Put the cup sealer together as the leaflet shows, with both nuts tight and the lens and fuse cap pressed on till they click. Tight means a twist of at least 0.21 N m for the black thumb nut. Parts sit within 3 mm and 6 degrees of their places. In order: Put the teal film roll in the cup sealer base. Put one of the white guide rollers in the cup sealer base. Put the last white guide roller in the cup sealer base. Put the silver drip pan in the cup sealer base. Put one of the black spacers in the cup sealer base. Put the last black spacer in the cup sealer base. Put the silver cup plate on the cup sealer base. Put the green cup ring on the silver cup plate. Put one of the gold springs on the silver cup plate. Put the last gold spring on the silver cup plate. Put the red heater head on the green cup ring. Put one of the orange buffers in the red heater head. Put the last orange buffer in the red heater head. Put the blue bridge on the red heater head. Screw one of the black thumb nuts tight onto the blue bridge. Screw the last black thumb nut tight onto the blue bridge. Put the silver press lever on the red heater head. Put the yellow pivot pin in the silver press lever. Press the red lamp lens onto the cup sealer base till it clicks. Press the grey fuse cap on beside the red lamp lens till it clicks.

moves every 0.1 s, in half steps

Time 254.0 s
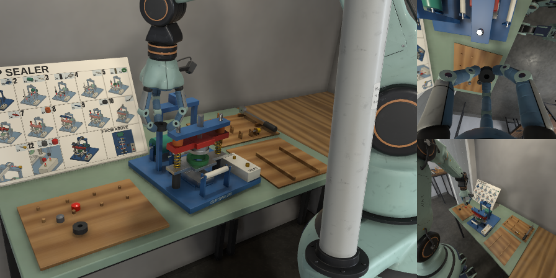C525 R477585450500600500536500407026t500479646i518510646m482510646e545472427

R520472532500468500500
R522480537500468500500
R524488541501468498500
R526498542501470498500
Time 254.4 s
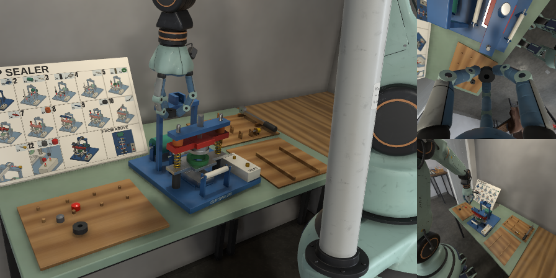C525 R482581457500600500558500418026t500479646i518510646m482510646e549471428

R524512538500474500500
R520524532500478500500
R513528520
R505524507502496501500
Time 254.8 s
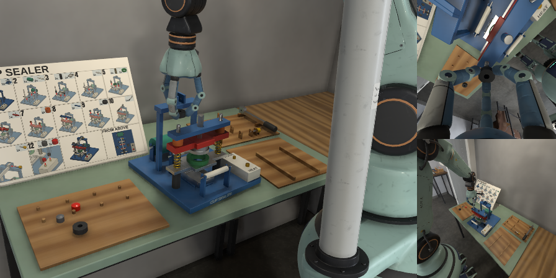C525 R486585464500600499570500428026t500479646i518510646m482510646e549472431

R502518501
R500512500
R500506500
hold
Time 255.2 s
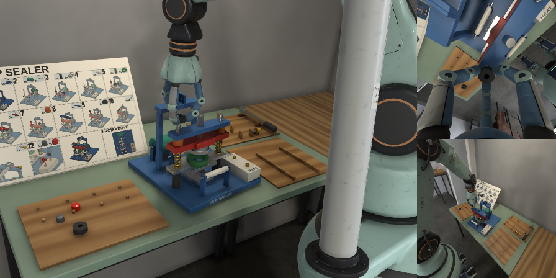C525 R486588464499600500570501429026t500479646i518510646m482510646e548472431

hold
R500502500
hold
R500504500
R500506500
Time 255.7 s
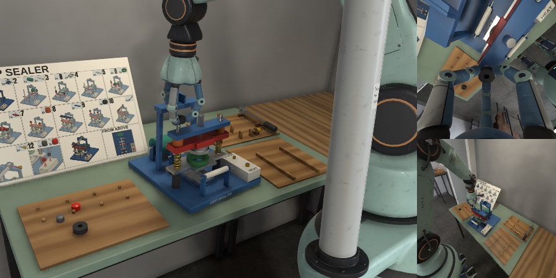C525 R486588464499600500570501429026t500479646i518510646m482510646e547473431

R500506500
R500504500
R500506500
R500506500
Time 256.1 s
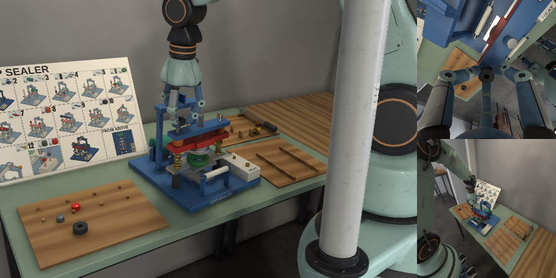C525 R486590464499600500570501429026t500479646i518510646m482510646e547473432

R500506500
R500504500
hold
R500502500
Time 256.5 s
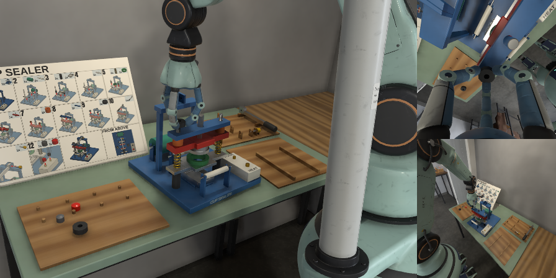C525 R486590464499600500570501429026t500479646i518510646m482510646e546473432

hold
hold
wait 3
R501502498
R501504498
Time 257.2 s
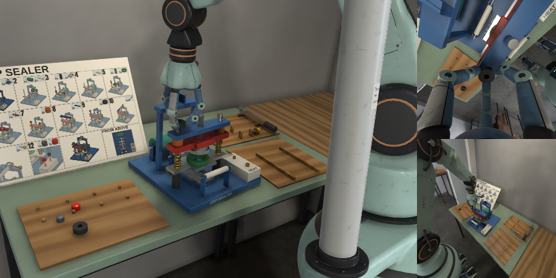C525 R486591464499600500570501429026t500479646i518510646m482510646e546473432

R500504500
R500504500
R502504501
hold
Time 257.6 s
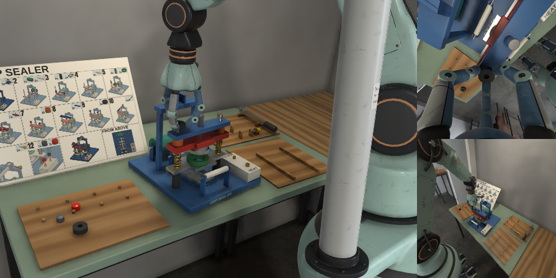C525 R486592464499600500570501429026t500479646i518510646m482510646e546474432

R500502500
R500502500
Ri489494495m509494496
hold
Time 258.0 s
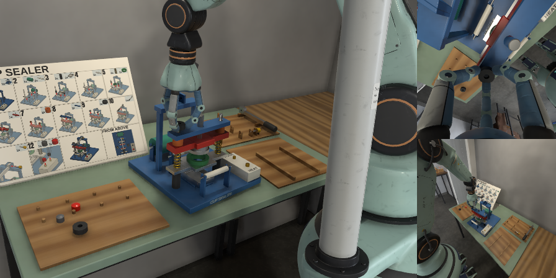C525 R486592464499600500570501429026t500479646i518510646m482510646e546474432

hold
hold
R500502500
R500504500
R500504500
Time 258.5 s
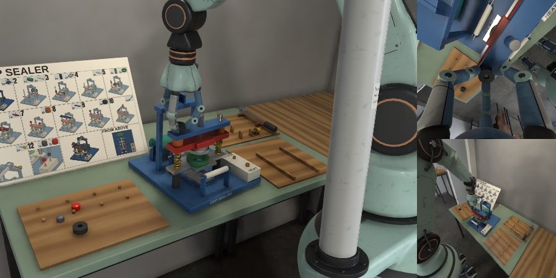C525 R486593464499600500570501429026t500479646i518510646m481509646e545474433

R500504500t500510496m511495495
Rt500509496
R500504500t500510496i489493495
R500506500t500511496i488492494m513493494
Rt500512495i486491493m514492493
Ri485490492m515492492
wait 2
R500504500498520499500
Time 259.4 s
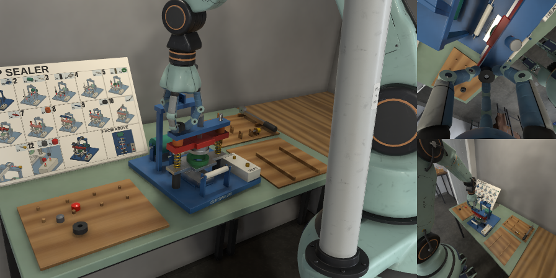C525 R486593464499600500569501427025t500479646i518510646m482510645e545474433

R500504500498542499500
R500504500500564500500
R500504500500584500500
R500504500498592499500i484493492m514491493
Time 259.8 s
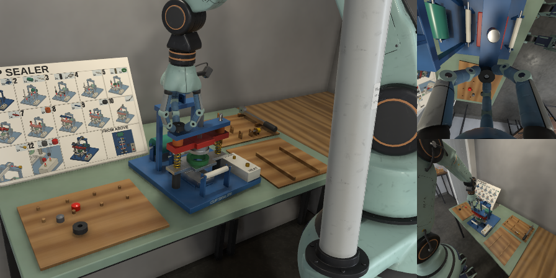C525 R486593464499600500523500403025t500479646i518508646m483511645e545474433

R500504500498592499500
R500504500500594500500
R500504500500594500500
R500504500500594500500
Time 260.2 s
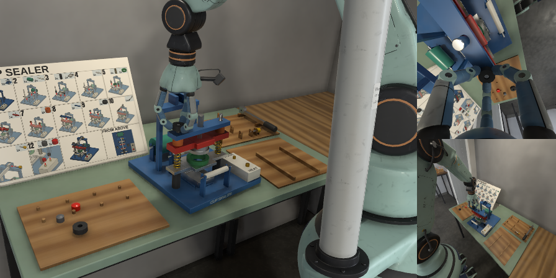C525 R486593465500600500456500410025t500479646i518509646m483511645e545474433

R500504500498596499500m513490493
R500504500498594499500
R500504500500594500500
R498504499500594500500
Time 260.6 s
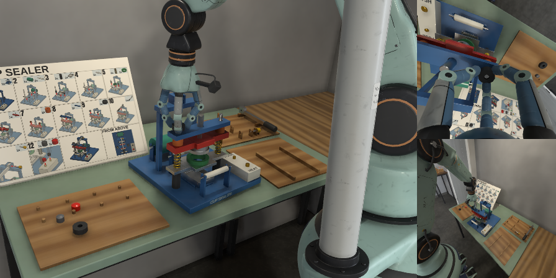C525 R486593464500600500408500460025t500479646i518509646m483510645e545474433

R498506499500594500500i483494492
R500504500500594500500
R500504500500594500500
R499504502500594500500
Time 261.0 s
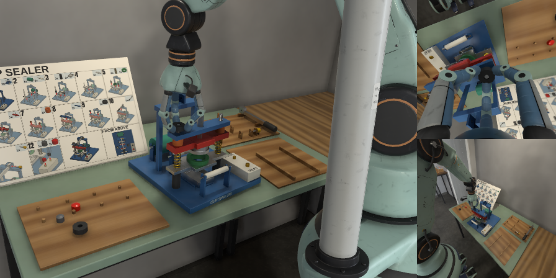C525 R486593464500600500404500528025t500479646i518510646m482510646e545474433

R499504502499590502500
R500504500499576502500
R500504500500556500500
R500504500500530500500
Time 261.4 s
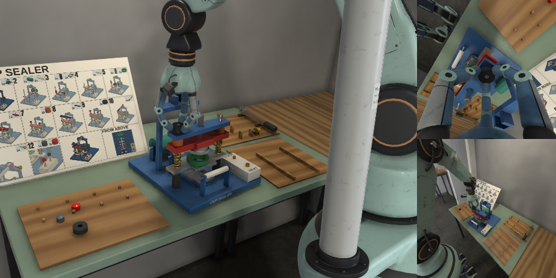C525 R486593464500600500428500570025t500479646i518510646m482510646e545474433

R500504500500510500500
hold
hold
R500504500500518500500
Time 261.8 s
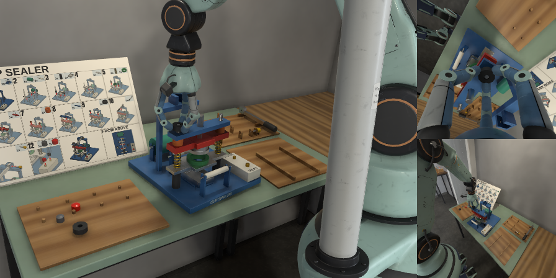C525 R486593464500600500431500572025t500479646i518510646m482510646e545474433

R501504503500540500500
R499504502500562500500
R499504502500578500500
R499504502500586500500
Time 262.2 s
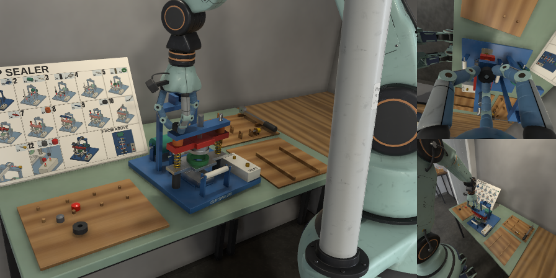C525 R486593464500600500473500596025t500479646i518510646m482510646e545474433

R499504502500588500500
R499504502500588500500
R499504502500590500500
R500504500500590500500
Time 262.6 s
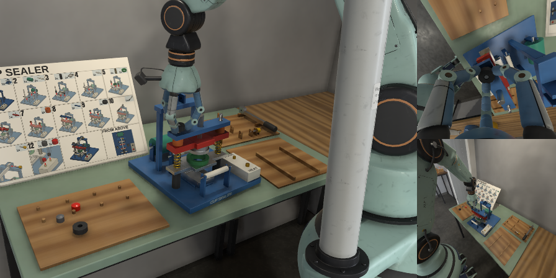C525 R486593464500600500529500596025t500479646i517510646m482510646e545474433

R502504501500590500500
R502504501500590500500
R502504501500588500500
R502504501500588500500
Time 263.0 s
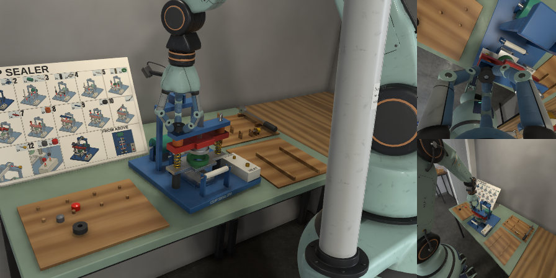C525 R486593464500600500586500551025t500479646i517510646m482510646e545474433

R502504501500590500500
R502504501500588500500
R502504501500584500500
R502504501500570500500
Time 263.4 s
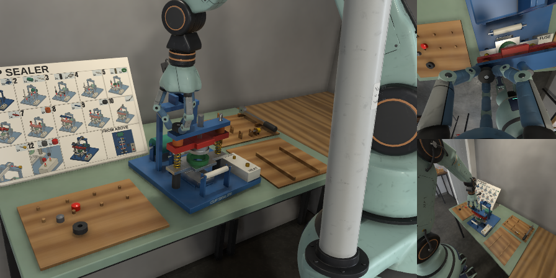C525 R486593464499600500600501491025t500479646i517510646m482510646e545474433

R502504501500552500500
R500504500500528500500t500513494i485493493m515491493
hold
hold
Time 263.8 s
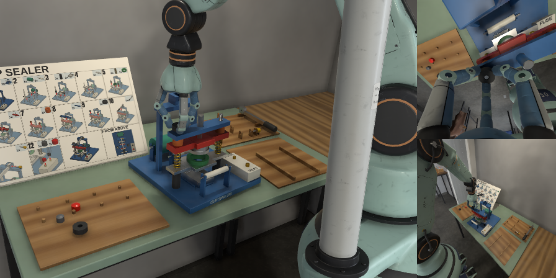C525 R486593465499600500596501474026t500479646i518510646m481510646e545474433

Rt500509496i488495495m511493495
R502504501t500503499i496498499m504497499
Rt500499500i501500500m499500500
Rt500497500i503502500m497501500
Rt500495500i504503500m496503500
Rt500493500i507504500m495504500
Ri505503500
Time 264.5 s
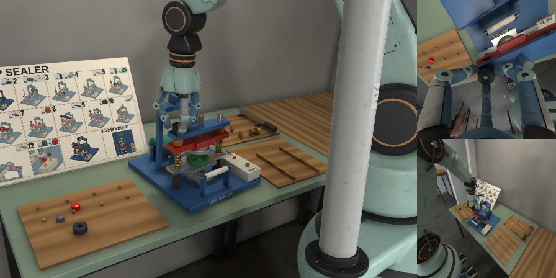C525 R486594465499600500596501474038t500472646i523513646m477513646e545474433

Rt500497500
R500500500500498500500
R500500500500480500500
R498500499500456500500
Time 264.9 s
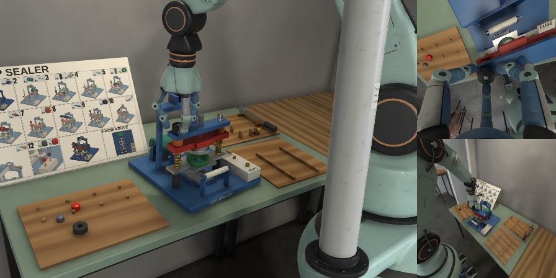C525 R486594465499600500599501484042t500471646i525514646m475514646e545474433

R498500499501428498500
R500500500501410498500
R500500500500400500500
R500500500500398500500
